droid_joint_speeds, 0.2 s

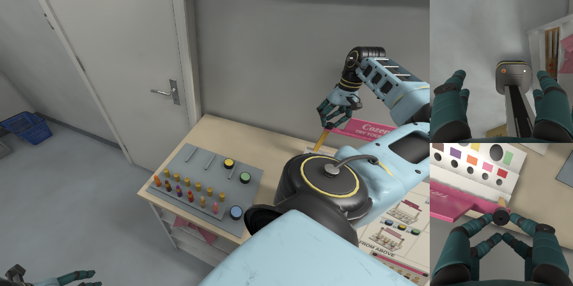R joints 85 123 -82 69 -89 95 90, 102 -742 218, 0 0 -100, 81 59 0, 24, tips 19 -20 131, 19 20 131, -19 9 128, -19 -6 128. L joints 49 47 -67 119 -118 95 -25, 382 149 62, 0 0 -100, 0 -100 0, 112, tips 19 66 131, 19 -66 131, -19 -66 131, -19 66 131. Torso joints 760. Base. Head -50 45. Camera 102 -65 614, 45 -55 -70, -77 -64 0

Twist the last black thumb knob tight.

[-0.06, 0.07, 0.00, 0.19, 0.07, -0.04, -1.83, 0.68, 0.000, -0.039, 0.002, 0.000, 0.035, 0.000, 0.000, 0.049, 0.013, 0.000, -0.059, 0.013, 0.00, 0.00, 0.00, 0.01, 0.00, 0.00, 0.00, 0.00, 0.000, 0.000, 0.000, 0.000, 0.000, 0.000, 0.000, 0.000, 0.000, 0.000, 0.000, 0.000, 0.000, 0.000, 0.000, 0.00, 0.00, 0.00]
